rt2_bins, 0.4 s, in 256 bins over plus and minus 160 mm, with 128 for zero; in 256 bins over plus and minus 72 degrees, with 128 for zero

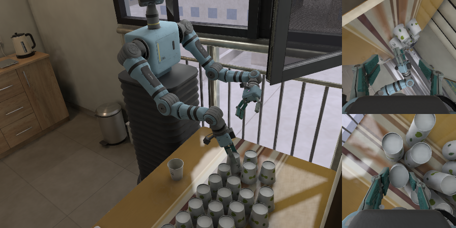R 561 -184 90, 27 21 -94, 62 -79 0, 48. L 517 57 164, 25 -88 -40, 83 -2 56, 96. Camera 979 -1016 902, -57 63 -53, 78 62 -10

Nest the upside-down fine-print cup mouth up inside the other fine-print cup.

0 126 143 182 129 127 124 156 130 111 126 110 144 138 51
